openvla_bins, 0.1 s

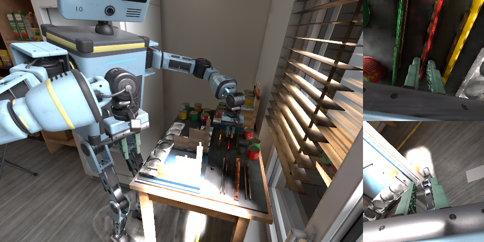R -151 93 533, -2 88 47, -72 31 -62, 28. L 266 78 979, -2 89 46, -96 -14 23, 14. Base. Camera 551, 2 -89 -46

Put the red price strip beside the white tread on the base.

128 128 128 128 128 128 64 127 128 128 128 128 128 1 128 128 128
